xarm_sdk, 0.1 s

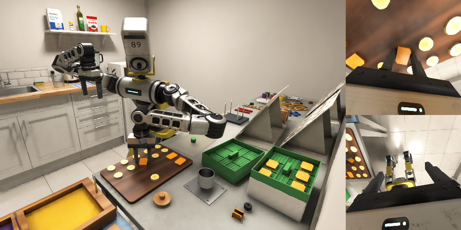R 281 -111 262, 0 0 -100, 0 -100 0, 110. L 315 239 25, 0 0 -100, 55 -84 1, 42. Base. Camera 809 716 486, -78 -51 -35, -55 83 0
right.set_servo_cartesian([281.0, -110.9, 261.7, -180.0, 0.0, 0.0])
right.set_gripper_position(850)
left.set_servo_cartesian([314.8, 238.5, 25.3, 179.7, -0.1, 33.1])
left.set_gripper_position(325)
base.move(0.0, 0.0, 0.0)

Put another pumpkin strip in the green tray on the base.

left.set_servo_cartesian([314.6, 238.6, 25.4, 179.7, -0.1, 33.1])
left.set_gripper_position(287)
